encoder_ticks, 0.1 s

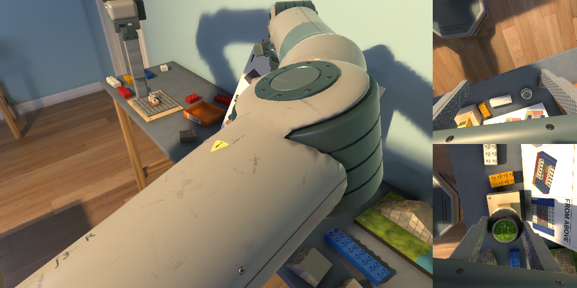R joints 101 -14 -98 50 -74 88 -23, 651 190 162, 0 0 -100, 100 -5 0, 59. L joints -4 125 18 125 126 -80 39, 398 397 298, 0 0 -100, 0 100 0, 128. Torso joints 633. Camera 342 -256 559, 27 77 -58, 92 -38 -6
3201,1884,928,2620,1202,3051,1784,59,2006,3470,2254,3476,3479,1139,2493,128,633

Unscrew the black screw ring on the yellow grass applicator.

3200,1883,930,2619,1201,3053,1761,54,2005,3470,2254,3475,3479,1140,2493,128,633
